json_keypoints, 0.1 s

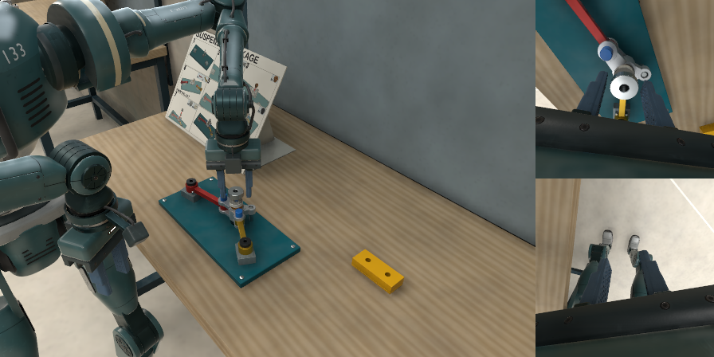R 352 26 153, 0 0 -100, 41 -91 0, 38. L 279 356 100, 0 0 -100, 70 72 0, 44. Base. Camera 859 -147 687, -56 58 -59, 72 69 -1
{"right": {"points": [352.7, 25.9, 273.2, 340.3, 52.3, 153.3, 364.2, -0.3, 153.1]}, "left": {"points": [278.8, 355.7, 219.6, 301.2, 378.9, 99.6, 256.2, 332.7, 99.6]}, "base": [0.0, 0.0, 0.000]}

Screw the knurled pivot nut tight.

{"right": {"points": [352.7, 26.1, 273.1, 340.3, 52.3, 153.2, 364.2, -0.3, 153.1]}, "left": {"points": [278.1, 355.0, 219.6, 288.1, 385.8, 99.6, 267.9, 324.5, 99.6]}, "base": [0.0, -0.1, 0.000]}
